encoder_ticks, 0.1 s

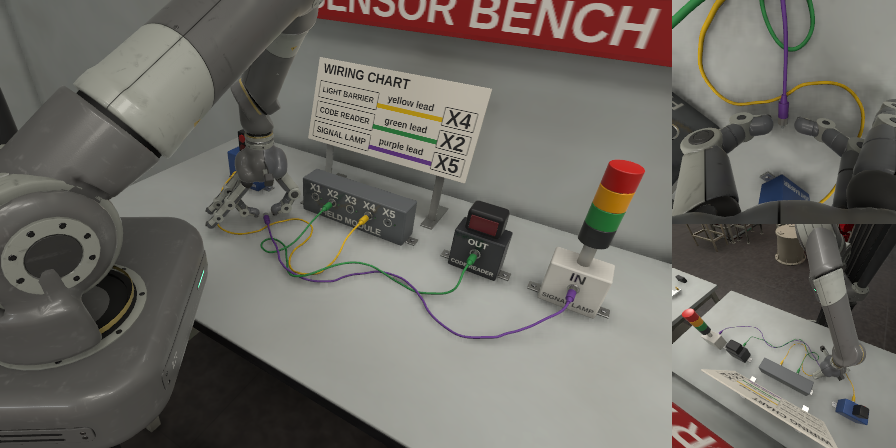R joints -42 55 45 102 -67 54 -93, 197 531 17, 0 0 -100, -98 -21 0, 26, tips 0 -26 158, 30 123 158, 0 23 160, -30 122 159. Torso joints 811. Base. Camera 310 -327 568, 5 83 -56, 100 -4 3
1570,2669,2556,3213,1288,2662,991,26,0,-26,158,30,123,158,0,23,160,-30,122,159,811,0,0,2048

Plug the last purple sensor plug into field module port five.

1565,2678,2546,3213,1281,2648,1002,26,0,-25,157,30,124,157,0,24,160,-30,125,156,811,0,0,2048
